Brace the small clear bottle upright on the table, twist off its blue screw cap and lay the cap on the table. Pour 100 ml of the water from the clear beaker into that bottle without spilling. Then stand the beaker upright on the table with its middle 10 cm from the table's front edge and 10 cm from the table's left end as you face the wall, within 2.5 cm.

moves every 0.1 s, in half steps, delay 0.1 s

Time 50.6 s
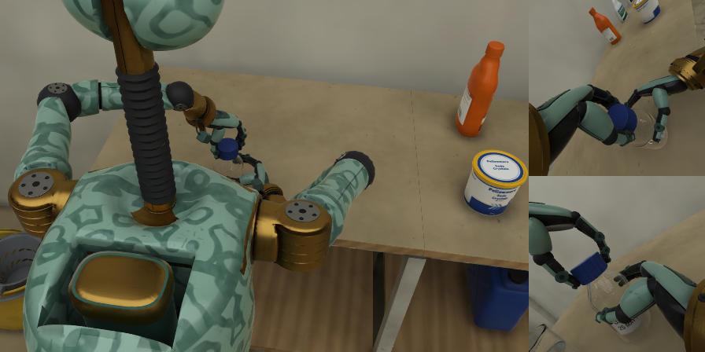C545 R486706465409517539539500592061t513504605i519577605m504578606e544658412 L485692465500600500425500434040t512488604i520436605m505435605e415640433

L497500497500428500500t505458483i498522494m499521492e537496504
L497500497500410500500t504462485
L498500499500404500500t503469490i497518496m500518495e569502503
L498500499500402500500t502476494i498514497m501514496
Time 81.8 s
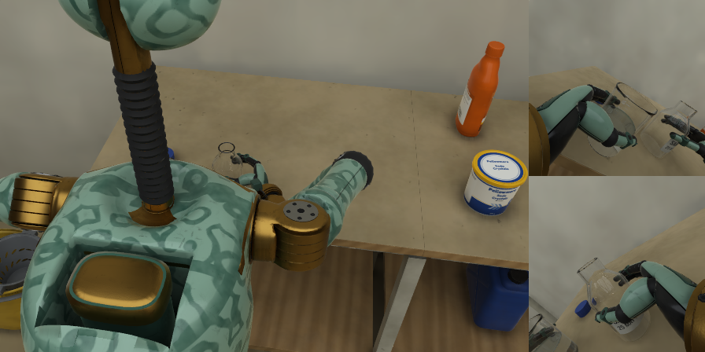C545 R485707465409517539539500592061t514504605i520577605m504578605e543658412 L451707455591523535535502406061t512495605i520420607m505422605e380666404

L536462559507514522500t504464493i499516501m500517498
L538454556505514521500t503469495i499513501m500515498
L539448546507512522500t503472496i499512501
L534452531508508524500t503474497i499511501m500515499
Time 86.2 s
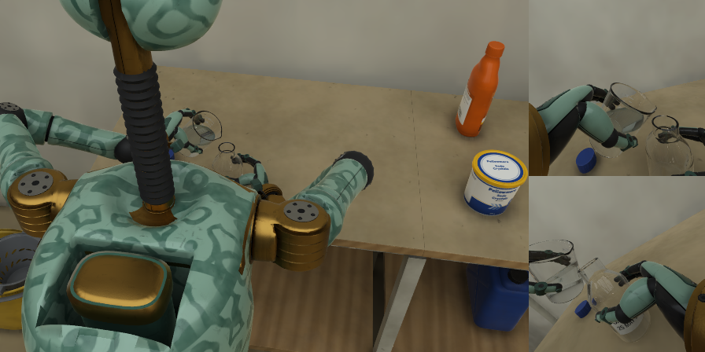C545 R486706465410517539539500592061t514504605i518577605m504578605e543658412 L469687471561572533507536407061t512496604i520423605m506422605e394644425

Lt503459490i499519499m499522496
Rt503552482 Lt503463492i499517500m500521497
Lt502468495i499514500m500518498
Lt501475497i500511500m500514498
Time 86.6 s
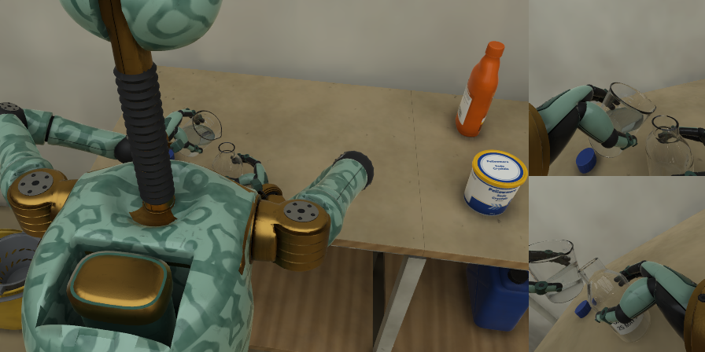C545 R486706465410517539539500592061t514504605i518577605m504578605e543658412 L469687471561572533507536407060t512495604i520423605m505422605e394644425

Lt501480499i500508501m500512499
Lt501484499i500506500m500510499
Lt501486500i500505501m499509500
Lt501480499i500508501m499512499
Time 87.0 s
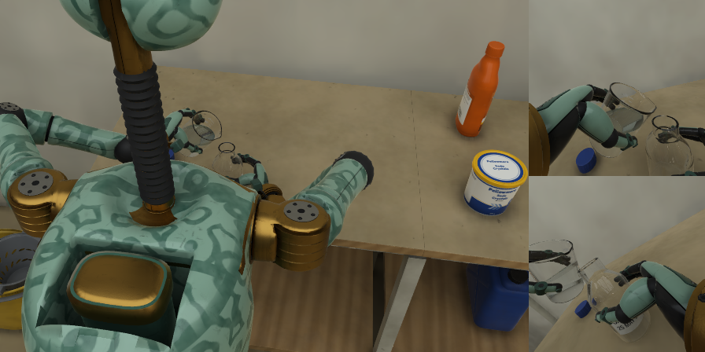C545 R486706465409517539539500592061t514504605i518577605m504578605e544658412 L469687471561572533507536407062t512496604i520422605m506422605e394644425

Lt502470496i499513501m499517498
Lt503458490i499520499m500523495
Lt505451485i499525498m499527494
Li499524498
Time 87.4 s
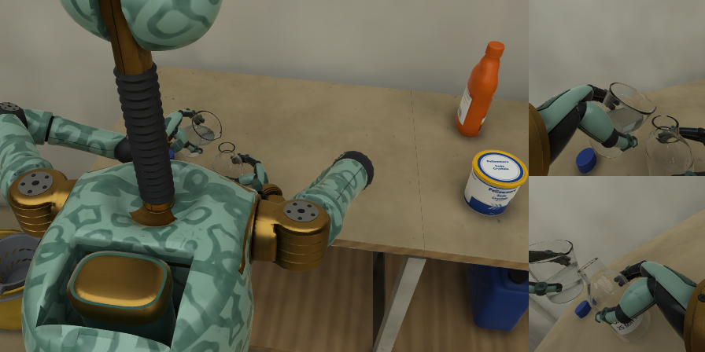C545 R486706465409517539539500592061t514504605i518577605m504578605e544658412 L469687471561572533507536407060t512496604i520423605m505423605e394644425

Lt504454486i499522498m499525494
Lt503459490i499519499m500522496
Lt502466494i499515500m500519497
Lt502474496i499512500m500515498
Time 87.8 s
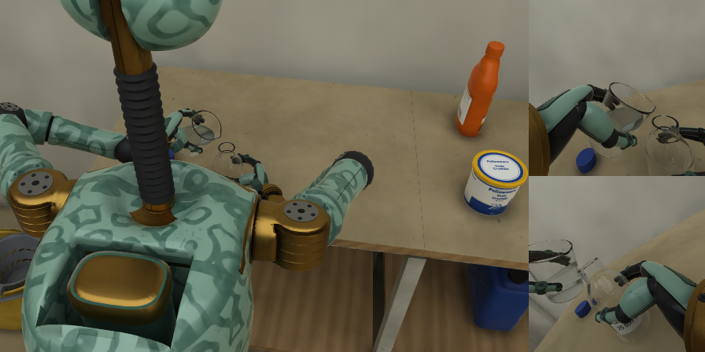C545 R486707465410517539539500592061t514504605i518577605m504578605e544658412 L469687471561572533507536407060t512495604i520423605m505422605e394644425

Lt501480499i499509501m500512499
Lt501484499i500507500m500511499
Rt502552482i499466494 Lt501485500i500507501m500510500
Lt501483499m500511499
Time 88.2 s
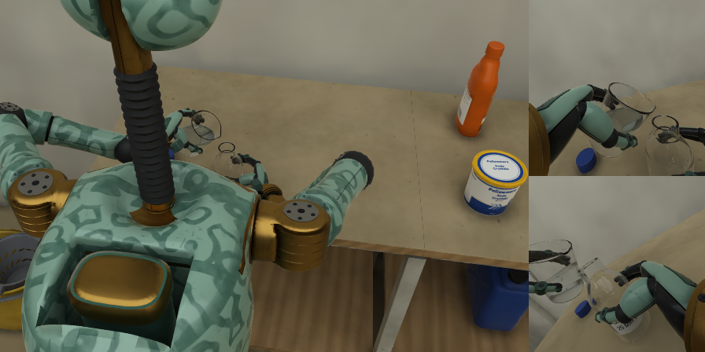C545 R486707465409517539539500592061t514504605i518577605m504578605e544658412 L469687471561572533507536407061t512496604i520422605m506422605e394644425

Lt502474497i499511500m499515498
Lt503463493i499517500m499520497
Lt504455488i499522499m499525495
Lt504456489i499521499m500524495
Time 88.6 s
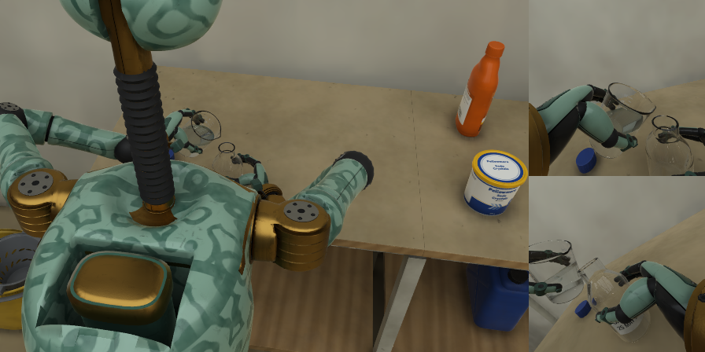C545 R486706465409517539539500592061t513504605i518577605m504578605e544658412 L469687471561572533507536407060t512496604i520424605m505423605e394644425

Lt503460491i499519499m500522496
Lt503464493i499516500m499520497
Lt502470496i499513501m499517498
Lt501477498i500510501m499514499
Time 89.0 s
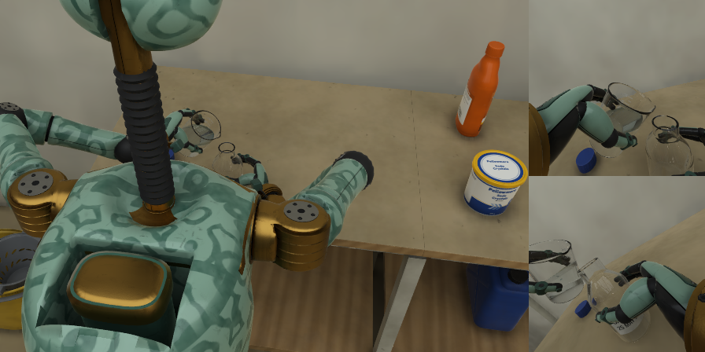C545 R486706465409517539539500592061t513504605i518577605m504578605e544658412 L469687471561572533507536407060t512495604i520423605m506423605e394644425

Lt501481499i500508501m500511499
Lt501483499i500507500
Lt502474497i500512500m500515498
Lt503463492i499518499m500521496
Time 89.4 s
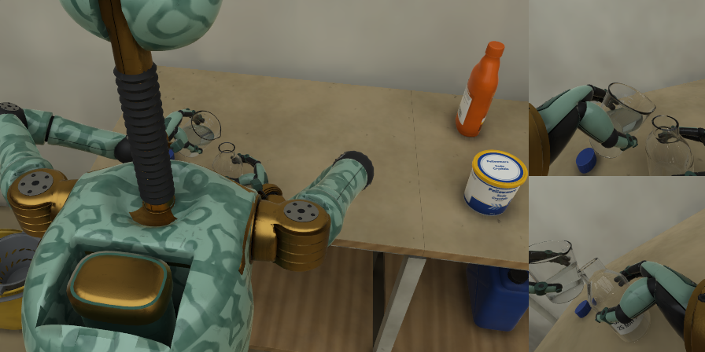C545 R486706465409517539539500592061t513504605i518577605m504578605e544658412 L469687471561572533507536407061t512496604i520423605m505422606e394644425

Lt503459490i499520499m499523495
Lt503461491i499518499m499521496
Lt503464493i499516500m499520497
Lt502468495i499514500m500518497
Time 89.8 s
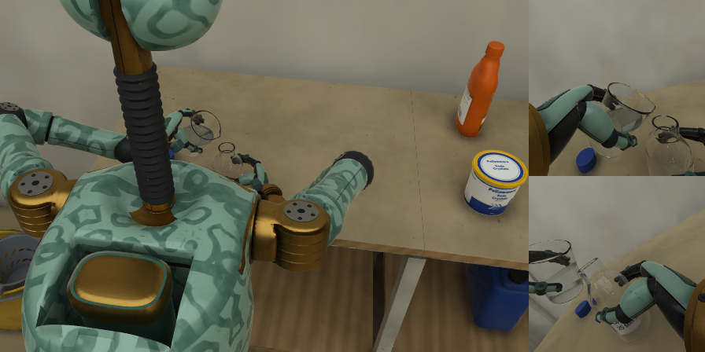C545 R486706465409517539539500592061t513504605i518577605m504578605e544658412 L469687471561572533507536407059t512495604i520424605m505423605e394644425

Lt502475497i500511500m500514498
Lt501480499i500508501m500512499
Lt501484499i500506500m500510499
Lt501486500i500505501m500509500
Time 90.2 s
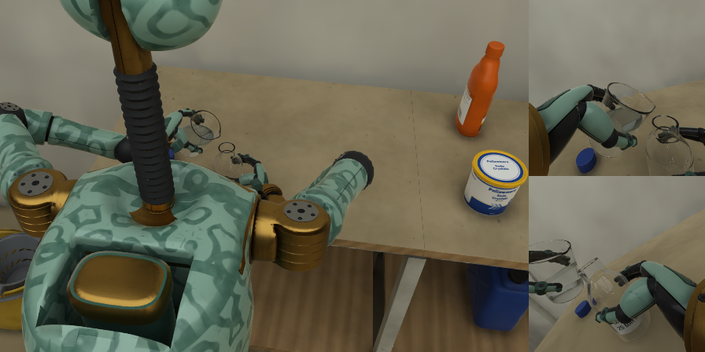C545 R486706465409517539539500592061t513504605i518577605m504578605e544658412 L469687471561572533507536407060t512496604i520423605m506422605e394644425

Lt501480499i500508501m500512499
Lt502472497i499513501m499516498
Lt503461492i499518499m499521496
Lt504454487i499523498m499525494
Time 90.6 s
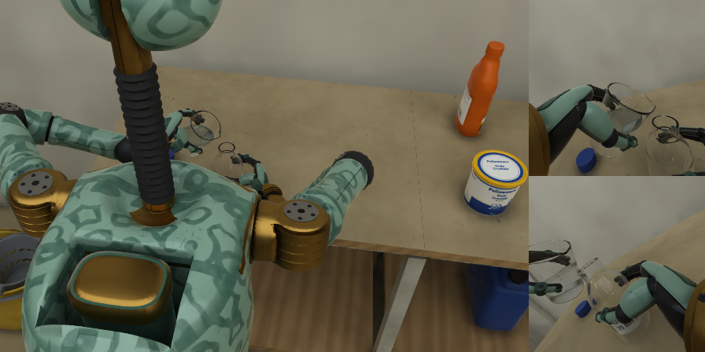C545 R486706465409517539539500592061t513504605i518577605m504578605e544658412 L469687471561572533507536407061t512496604i520423605m506423606e394644425

Lt504453486
Lt504456488i499520499m500523495
Lt503462491i499517499m500521496
Lt502469494i499514500m500518497
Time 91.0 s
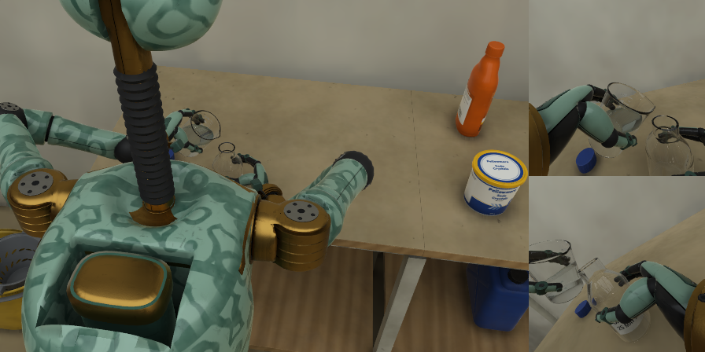C545 R486706465409517539539500592061t513504605i518577605m504578605e544658412 L469687471561572533507536407059t512495604i520424605m505423605e394644425

Lt502475497i499510500m499514498
Lt501481499i500508501m499512499
Lt501484500i500506501m500510500
Lt501487500i500505501m500509500
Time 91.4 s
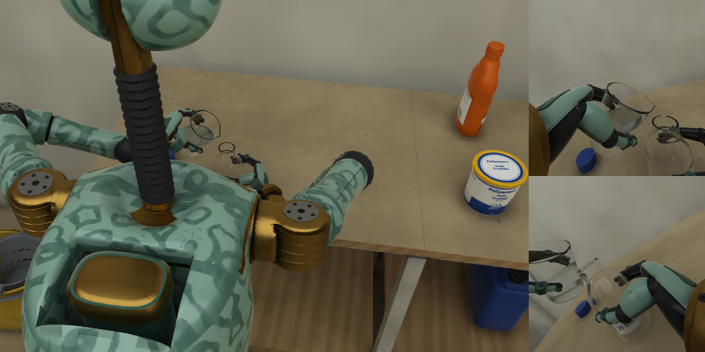C545 R486706465409517539539500592061t513504605i518577605m504578605e544658412 L469687471561572533507536407060t512495604i520423605m505422605e394644425

Lt501485499i500506500
Lt502475497i499511500m500514498
Lt503461492i499518500m499521496
Lt504451485i499524498m499527494
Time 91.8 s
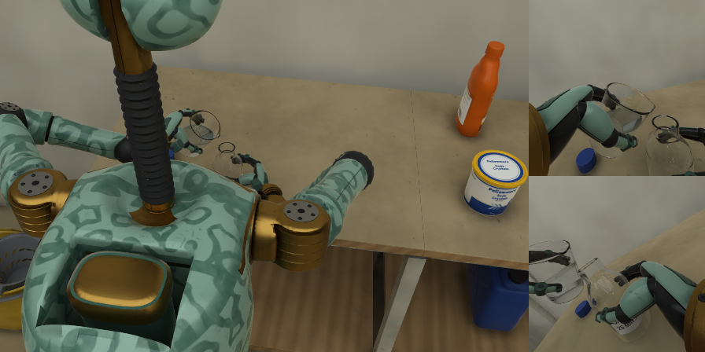C545 R486706465409517539539500592061t513504605i518577605m504578605e544658412 L469687471561572533507536407061t512496604i520423605m506422606e394644425

Lt504454487i499522499m499525495
Rt501552482i500466494 Lt504458489i499520499m500523495
Lt503464493i499517500m500520497
Lt502472496i499513501m500516498
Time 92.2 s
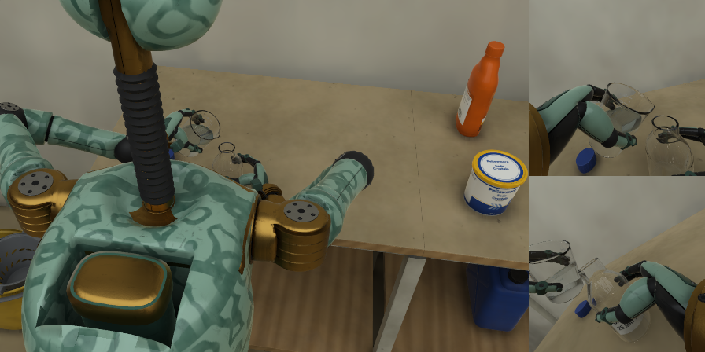C545 R486706465409517539539500592061t513504605i518577605m504578605e544658412 L469687471561572533507536407059t512495604i520423605m505423605e394644425

Lt502478498i500509501m499513499
Lt501482499i500508501m499511499
Lt501485499i500506500m500510499
Lt501482499i500508501m500511499
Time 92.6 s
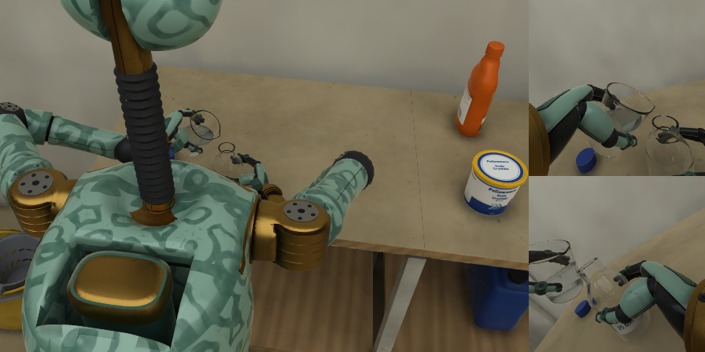C545 R486707465409517539539501592061t513504605i519577605m504578605e544658412 L469687471561572533507536407061t512496604i520422605m505422606e394644425

Lt502472496i499513500m500516497
Lt503461492i499518500m499521496
Lt504459490i499520499m499523495
Lt503461491i499518499m499521496
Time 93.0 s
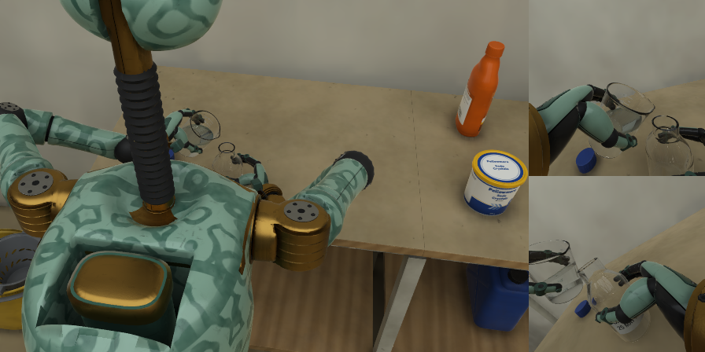C545 R486707465409517539539501592061t513504605i519577605m504578605e544658412 L469687471561572533507536407060t512496604i520424605m506423605e394644425

Lt503463493i499517500m500520497
Lt503467494i499515500m500518497
Lt502473496i500512500m500515498
Lt502479498i500509501m500513499
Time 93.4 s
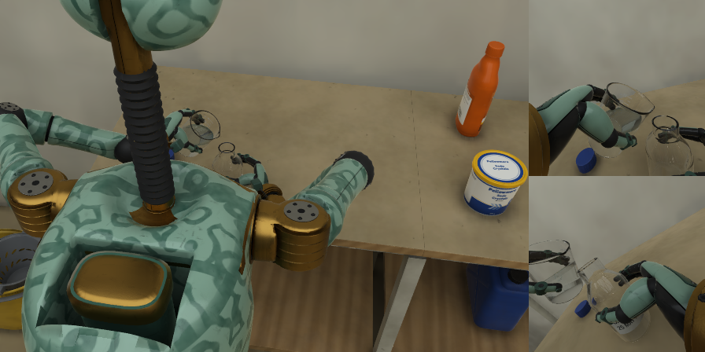C545 R486707465409517539539501592061t513504605i519577605m504578605e544658412 L469687471561572533507536407059t512495604i520423605m506423605e394644425

Lt501483499i500507500m500510499
hold
Lt502478498i499509500m499513498
Lt502474497i499511500m499515498
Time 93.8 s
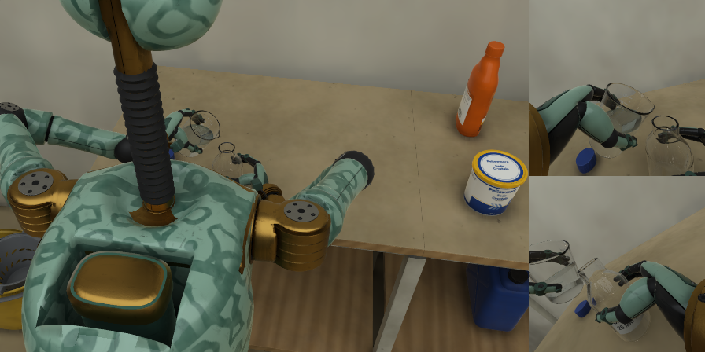C545 R486707465409517539539501592061t513504605i519577605m504578605e544658412 L469687471561572533507536407061t512496604i520423605m506423606e394644425

Lt502472497i499512501
Lt502473497
Li500511501
Lt502472496i500512500m500515498
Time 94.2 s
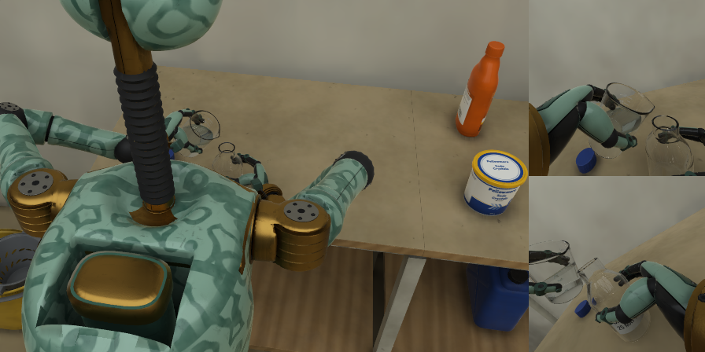C545 R486707465409517539539501592061t513504605i519577605m504578605e544658412 L469687471561572533507536407060t512496604i520423605m505423605e394644425

Lt502468495i500514500m500517497
Lt503467495
Rt503552482 Lt503468495i499514500
Lt503469495i499513500
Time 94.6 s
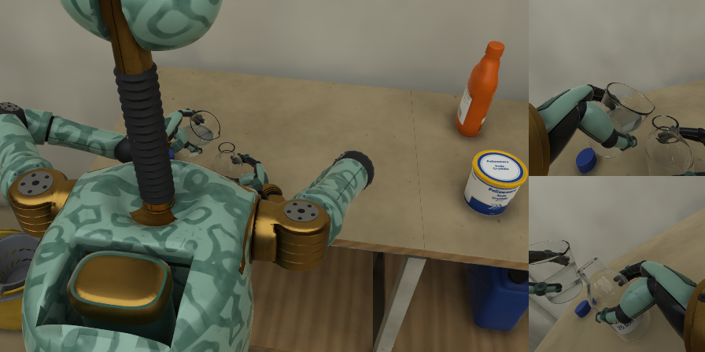C545 R486707465409517539539501592061t513504605i519577605m504578605e544658412 L469687471561572533507536407060t512496604i520424605m506423605e394644425

Lt502470496m499516498
Lt502471496i499512500
Lt502472496m500515498
Lt502473497i500511500m500515498
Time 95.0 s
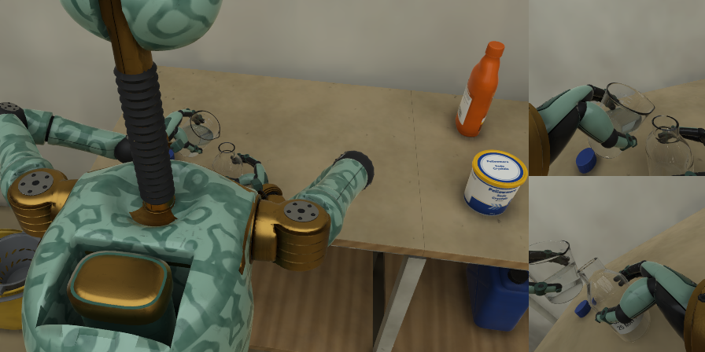C545 R486707465409517539539501592061t514504605i519577605m504578605e544658412 L469687471561572533507536407060t512496604i520424605m505423605e394644425

hold
Lt502474497m500514498
hold
hold
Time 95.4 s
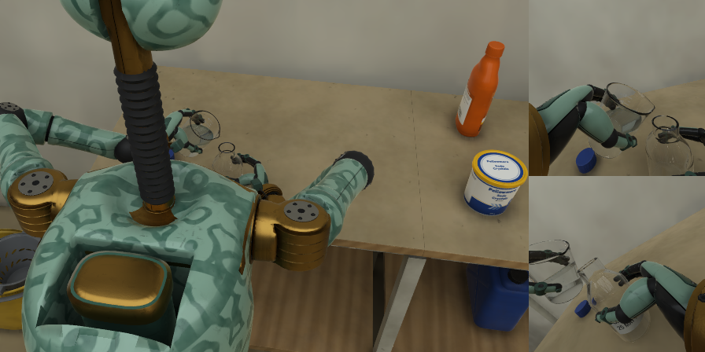C545 R486707465409517539539501592061t514504605i519577605m504578605e544658412 L469687471561572533507536407060t512496604i520424605m506423605e394644425

Lt502475497i499510500
hold
Lt502476498
Lm499513499
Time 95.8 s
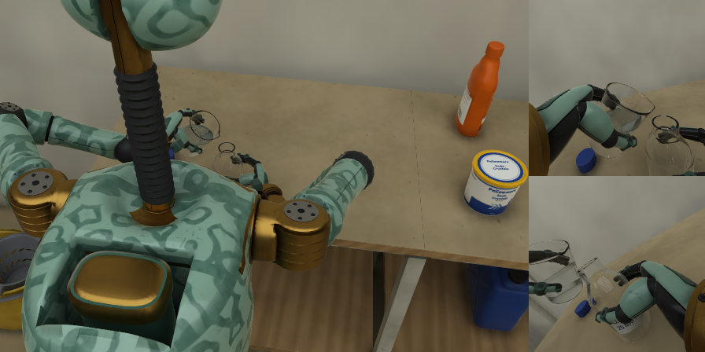C545 R486707465409517539539500592061t514504605i519577605m504578605e544658412 L469687471561572533507536407060t512496604i520424605m506423605e394644425

Lt502477498i500509501
hold
Lt502476498i500510501
Lt502472497i499512501m500515498
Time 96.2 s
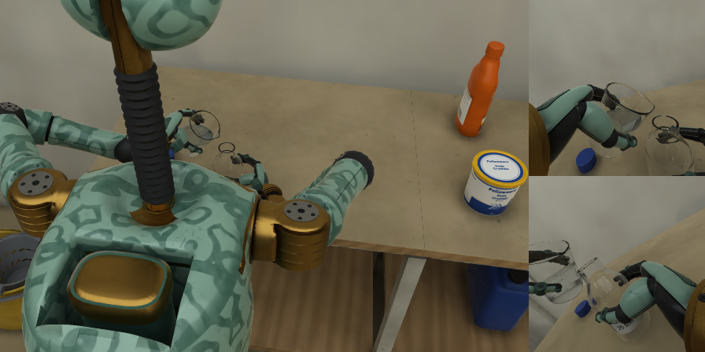C545 R486707465409517539539500592061t514504605i519577605m504578605e544658412 L469687471561572533507536407060t512496604i520423605m505423606e394644425

Lt502469495i499514500m500517497
Lt503467494i499515500m500518497
Lt503465494i499516500m499519497
Lt503466494
